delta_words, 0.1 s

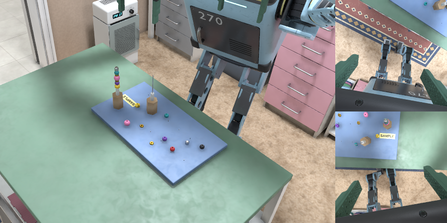R -57 540 1023, 0 100 0, -86 0 52, 110. L 235 499 985, 0 100 0, -86 0 52, 110. Base. Camera 854, 4 67 74, 100 -6 0

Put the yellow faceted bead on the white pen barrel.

R right 2 near 3 tipaway 0 L right 2 down 1 near 3 tipaway 0 B512523500
